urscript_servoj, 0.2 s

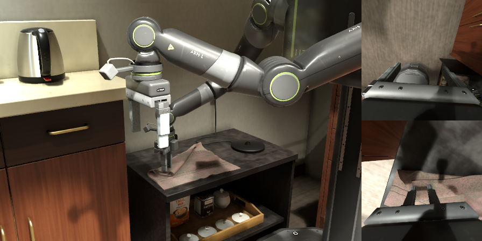R joints -14 44 75 48 -66 44, 270 -556 491, 0 0 -100, -86 -52 0, 29. L joints 65 -22 52 -3 -114 32, 593 -92 826, 0 0 -100, 0 -100 0, 110. Torso joints 580. Camera 939 556 1083, -53 -80 -30, -83 55 0
servoj([-0.2479, 0.7606, 1.3176, 0.8331, -1.1523, 0.7705]) # right
rq_move(188) # right
servoj([1.1278, -0.3911, 0.9150, -0.0533, -1.9821, 0.5531]) # left
rq_move(0) # left
set_torso([0.580])

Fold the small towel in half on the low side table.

servoj([-0.2447, 0.7570, 1.3199, 0.8276, -1.1562, 0.7742]) # right
rq_move(176) # right
